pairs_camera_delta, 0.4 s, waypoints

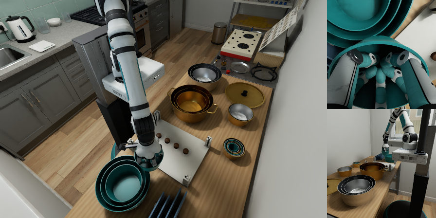R -59 217 730, 3 68 73, 73 -52 45, 6, tips 0 -18 145, 10 -5 140, 5 5 139, -6 5 139, -15 -3 142. Base. Camera 835, -3 -67 -74

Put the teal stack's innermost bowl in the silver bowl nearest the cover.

position x=+86 y=-41 z=+33 rotation rx=+0.2 ry=+0.2 rz=-0.2 grip=+29 thumb thumb_x=+0 thumb_y=-22 thumb_z=+4 index index_x=+12 index_y=+5 index_z=+2 middle middle_x=-2 middle_y=+11 middle_z=+1 ring ring_x=+2 ring_y=+14 ring_z=+3 little little_x=-10 little_y=-1 little_z=+2 | base forward=+0 left=+0 turn_left=+0.0
